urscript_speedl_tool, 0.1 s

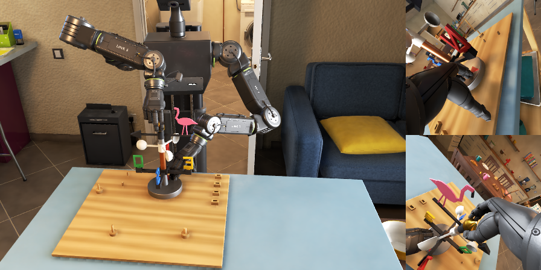R -148 537 1087, -1 100 1, 2 1 -100, 26, tips 13 19 105, 20 58 105, 5 58 105, -9 34 56, -18 33 50. L -86 760 1151, -7 99 -15, 77 15 62, 81, tips 13 10 103, 18 -89 104, 3 -91 105, -11 -90 102, -24 -88 86. Base. Camera 797, -1 47 88, 100 2 0

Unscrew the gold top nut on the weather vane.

speedl(in_tool([-0.006, -0.008, -0.005, -0.01, 0.03, -2.11]), a=5) # right
rq_move(231) # right
set_thumb([0.010, 0.042, -0.020]) # right
set_index([0.000, -0.032, -0.012]) # right
set_middle([0.000, -0.024, -0.012]) # right
set_ring([0.000, 0.000, 0.000]) # right
set_little([0.010, 0.000, 0.000]) # right
speedl(in_tool([0.000, 0.000, 0.000, 0.00, 0.00, 0.00]), a=5) # left
rq_move(0) # left
set_thumb([0.000, 0.000, 0.000]) # left
set_index([0.000, 0.000, 0.000]) # left
set_middle([0.000, 0.000, 0.000]) # left
set_ring([0.000, 0.000, 0.000]) # left
set_little([0.000, 0.000, 0.000]) # left
set_base([0.000, 0.000, 0.00])
